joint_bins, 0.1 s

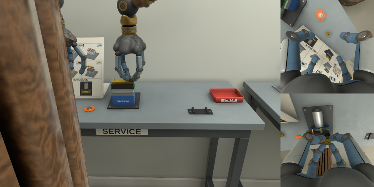R joints 50 99 -112 110 91 -67 -154, 636 -252 137, 0 0 -100, -84 -54 0, 23, tips 0 -21 178, 22 0 178, 0 22 178, -20 0 177. L joints 26 93 -103 98 91 -77 64, 674 28 165, 0 0 -100, -99 13 0, 115, tips 0 67 179, 67 0 178, 0 -67 179, -67 0 179. Torso joints 414. Base. Camera -231 -221 465, 90 -7 -43, -9 -100 -2

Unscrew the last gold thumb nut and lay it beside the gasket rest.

128 127 128 128 128 128 123 32 128 128 128 128 128 128 128 128 128 128 128 128 128 128 128 128 128 128 128 151 128 128 128 128 128 128 128 128 128 128 128 128 128 128 128 128
